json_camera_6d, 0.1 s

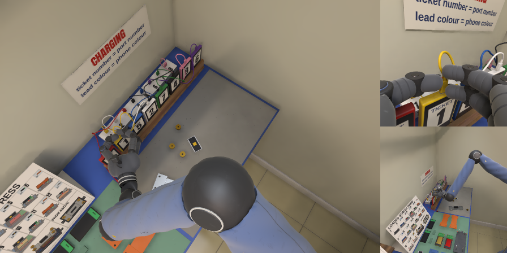R -266 25 922, -30 -80 52, 94 -33 4, 0, tips 0 -13 157, 15 7 161, -15 13 161. Base. Camera 1880, 1 -35 -94
{"arm": {"position": [-0.266, 0.025, 0.922], "rotation": [-0.140, -0.499, -0.855, 0.942, -0.332, 0.040], "gripper": 0.000, "thumb": [0.000, -0.013, 0.157], "index": [0.015, 0.007, 0.161], "middle": [-0.015, 0.013, 0.161]}, "base": [0.000, 0.000, 0.000]}

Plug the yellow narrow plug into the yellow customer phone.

{"arm": {"position": [-0.266, 0.027, 0.927], "rotation": [-0.137, -0.489, -0.861, 0.934, -0.353, 0.052], "gripper": 0.000, "thumb": [0.000, -0.007, 0.154], "index": [0.015, -0.001, 0.156], "middle": [-0.015, 0.007, 0.156]}, "base": [0.000, 0.000, 0.000]}
